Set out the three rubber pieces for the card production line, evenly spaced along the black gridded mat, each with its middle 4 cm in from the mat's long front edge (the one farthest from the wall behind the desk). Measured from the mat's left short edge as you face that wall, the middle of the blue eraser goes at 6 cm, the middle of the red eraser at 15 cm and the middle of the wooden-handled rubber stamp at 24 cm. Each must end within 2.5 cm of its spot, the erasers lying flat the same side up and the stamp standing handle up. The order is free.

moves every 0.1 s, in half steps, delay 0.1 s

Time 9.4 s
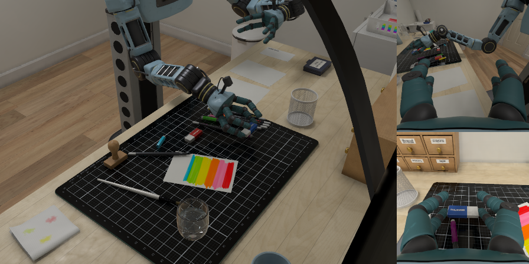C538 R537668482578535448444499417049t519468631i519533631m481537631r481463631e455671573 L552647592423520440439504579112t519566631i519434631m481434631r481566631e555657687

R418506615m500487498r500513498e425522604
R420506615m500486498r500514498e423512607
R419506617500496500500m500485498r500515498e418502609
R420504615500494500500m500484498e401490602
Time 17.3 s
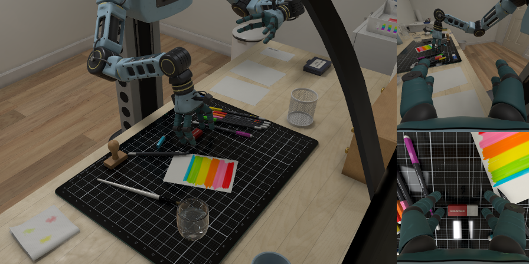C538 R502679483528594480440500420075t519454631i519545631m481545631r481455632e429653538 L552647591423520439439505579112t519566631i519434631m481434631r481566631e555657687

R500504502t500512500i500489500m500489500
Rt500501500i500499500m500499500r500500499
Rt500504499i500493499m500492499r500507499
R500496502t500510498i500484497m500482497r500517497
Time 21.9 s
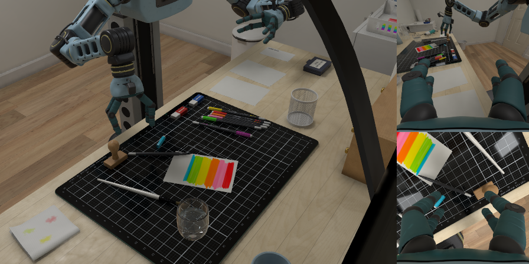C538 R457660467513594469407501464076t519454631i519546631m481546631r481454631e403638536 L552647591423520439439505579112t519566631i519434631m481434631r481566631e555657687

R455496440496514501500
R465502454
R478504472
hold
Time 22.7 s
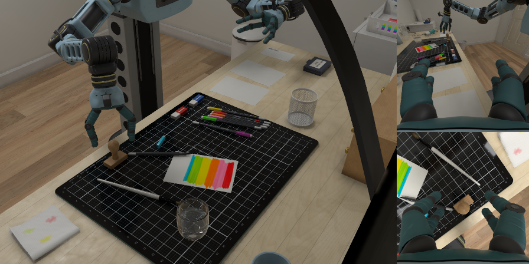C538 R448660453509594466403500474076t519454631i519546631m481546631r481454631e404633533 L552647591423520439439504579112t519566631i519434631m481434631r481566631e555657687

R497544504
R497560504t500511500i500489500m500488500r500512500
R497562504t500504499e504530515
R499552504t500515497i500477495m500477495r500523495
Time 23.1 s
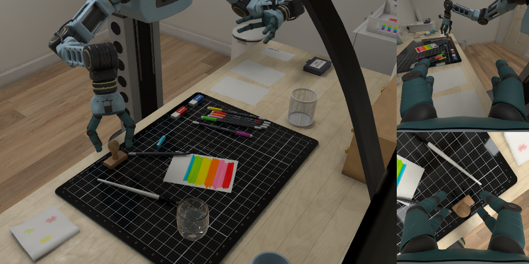C538 R447666453509594466403500474056t519464631i519537631m481535631r481465631e404635535 L552647591423520439439504579112t519566631i519434631m481434631r481566631e555657687

R499540504t500505499i500492499m500492499r500508499
R499524504t500516497i500477494m500478494r500522494
Rt500495502i500508502m500510502r500490502
Ri500510502
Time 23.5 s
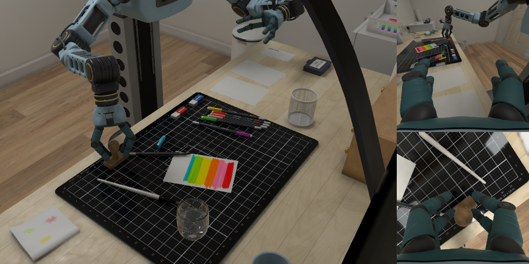C538 R447674453509594466403500474030t519475630i519522629m481520629r481480629e404639536 L552647591423520439439504579112t519566631i519434631m481434631r481566631e555656687

R500498502
Rt500496500m500507501r500493501
Rm500495500r500505500
Rm500489501r500510501
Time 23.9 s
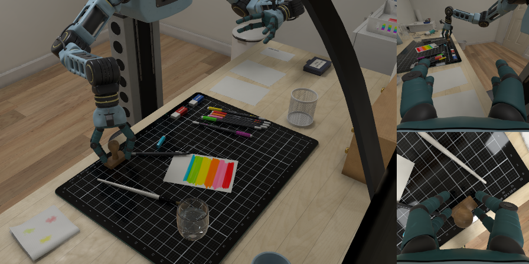C538 R447674453509594466403500474045t519469631i519530631m481531631r481469631e404639537 L552647591423520439439504579112t519566631i519434631m481434631r481566631e555656687

Rm500481495r500519495
Rm500481495r500519495
Rm500482493r500518493
Rm500483492r500517492
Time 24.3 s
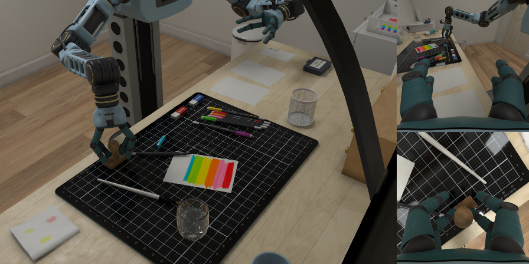C538 R447674453509594466403500474047t519468631i519531631m481515629r481485629e404639537 L552647591423520439439504579112t519566631i519434631m481434631r481566631e555656687

Rm500483492r500517492
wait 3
R499474504
R504450511
R521438536500502500500
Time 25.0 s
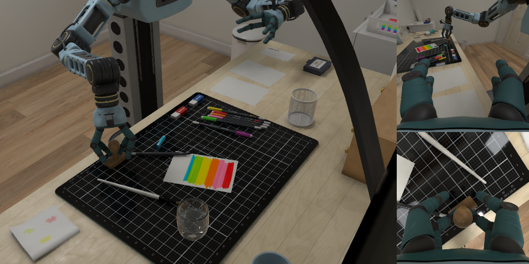C538 R447674453509594466403500474047t519468631i519531631m481513628r481487628e404639536 L552647591423520439439504579112t519566631i519434631m481434631r481566631e555656687

R543448565e495506505
R561470592500504500500e498522514
R572488608e501532518
R575500615500504500500e502528516
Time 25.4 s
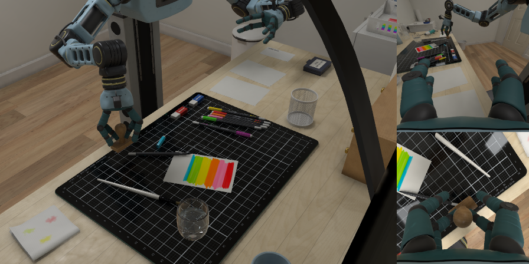C538 R453665462508593465403500476047t519468631i519531631m481513628r481487628e403639537 L552647591423520439439504579112t519566631i519434631m481434631r481566631e555657687

R577506615e495508507
R572512608502502498500e496496499
R566516599502502498500e491478493
R552528583e497484493
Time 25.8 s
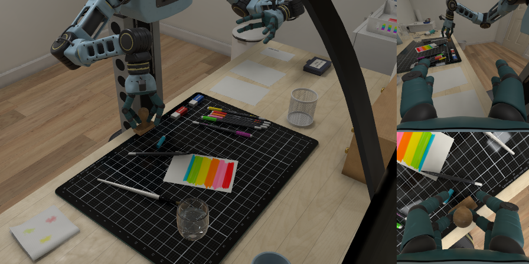C538 R466666481507593464403499478047t519468631i519531631m481512628r481487628e402641539 L552647591423520439439504579112t519566631i519434631m481434631r481566631e555657687

R541536565
R526540540
R515536523502500498500
R504524511
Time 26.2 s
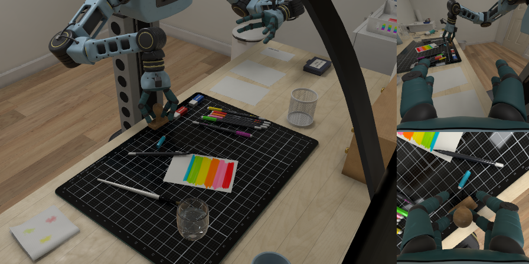C538 R474671492507593464402499478047t519468631i519531631m481512628r481487628e402640539 L552647591423520439439504579112t519566631i519434631m481434631r481566631e555657687

hold
hold
hold
Rm500488495r500512495
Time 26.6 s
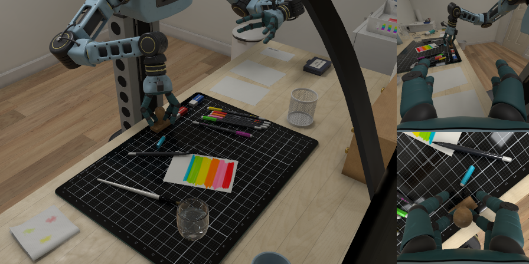C538 R475674493508593465402500478047t519468631i519531631m481513628r481487628e401641539 L552647591423520439439504579112t519566631i519434631m481434631r481566631e555657687

Rm500496498r500504498
Rt500499500i500501500m500501500r500499500
Rt500496500i500504500m500503500r500497500
Rt500494500i500506500m500505500r500495500
Rt500492500i500508500m500523502r500478502
Rt500497500i500504500
Rm500517502r500483502
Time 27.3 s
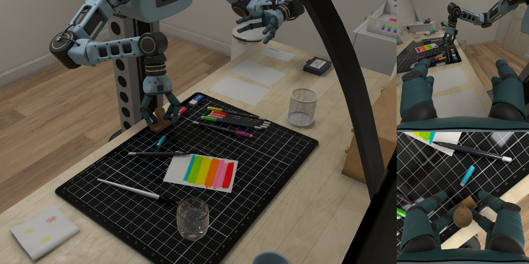C538 R475674493508593465402500478057t519463631i519536631m481520629r481480629e401641539 L552647591423520439439505579112t519566631i519434631m481434631r481566631e555657687

hold
Rr500496501
R500494502m500502500
R500472502
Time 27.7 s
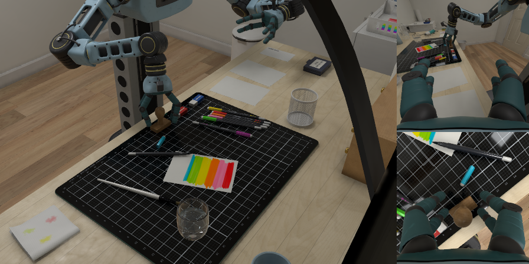C538 R475674493508593465402500478060t519462631i519538631m481537631r481463631e401641539 L552647591423520439439504579112t519566631i519434631m481434631r481566631e555657687

R500442502
R499410504e503444468
R497390506e494410461
R493386517e483394465
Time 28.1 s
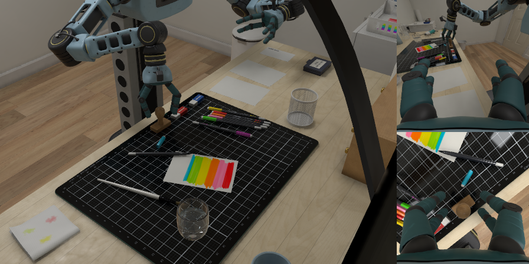C538 R475664493508593465402500478060t519462631i519538631m481538631r481462631e402638537 L552647591423520439439504579112t519566631i519434631m481434631r481566631e555657687

R491394533e488408476
R489416545e490440488
R488440549e490464496
R491466535
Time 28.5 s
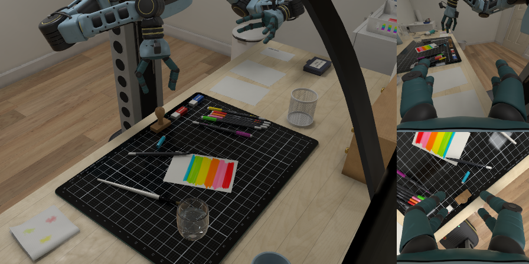C538 R474647498508593465402500478060t519462631i519538631m481538631r481462631e399623532 L552647592423520439439505579112t519566631i519434631m481434631r481566631e555657687

R495484519
hold
hold
hold
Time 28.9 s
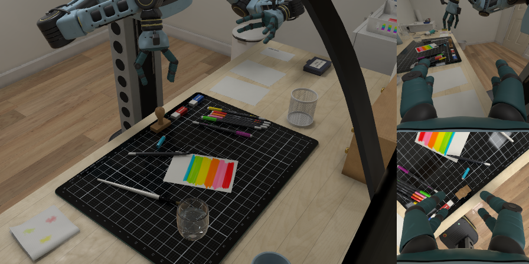C538 R473644502508593465402500478060t519462631i519538631m481538631r481462631e399621532 L552647591423520439439504579112t519566631i519434631m481434631r481566631e555657687

hold
hold
hold
hold
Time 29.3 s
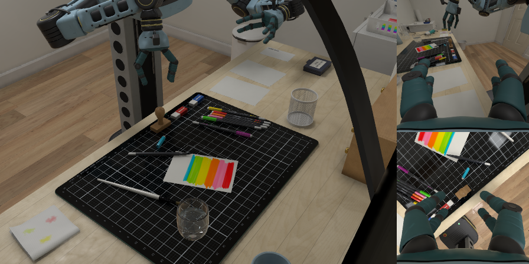C538 R473644502508593465402500478060t519462631i519538631m481538631r481462631e399621532 L552647591423520439439505579112t519566631i519434631m481434631r481566631e555657687

hold
hold
hold
hold
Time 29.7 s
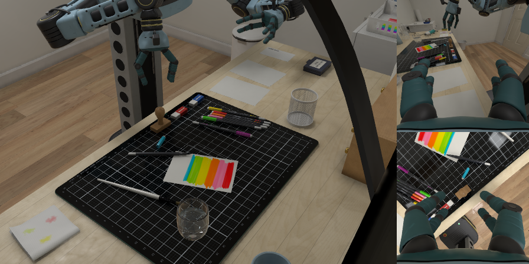C538 R473644502508593465402500478060t519462631i519538631m481538631r481462631e399620532 L552647591423520439439504579112t519566631i519434631m481434631r481566631e555657687

done
